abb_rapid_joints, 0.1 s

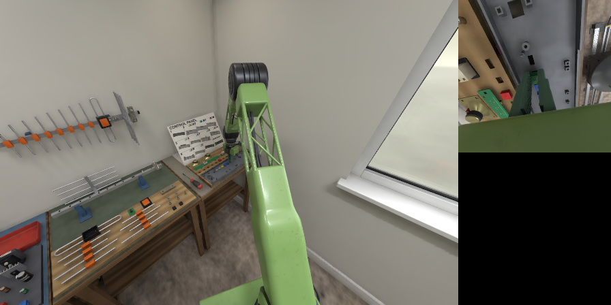R joints 6 45 100 0 36 54, 880 -91 12, 0 0 -100, -87 -49 0, 13. Torso joints 555. Base. Camera 25 170 701, 79 -23 -56, -28 -96 0
MoveAbsJ [6.3,44.6,99.6,-0.3,35.6,54.4], vmax, fine, tool0;
g_MoveTo 12.9;
Set_torso [555.0];
Set_base [0.0,0.0,0.0];

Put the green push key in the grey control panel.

MoveAbsJ [6.2,44.8,99.5,-0.1,35.9,54.8], vmax, fine, tool0;
g_MoveTo 8.0;
Set_base [0.0,-0.1,0.0];
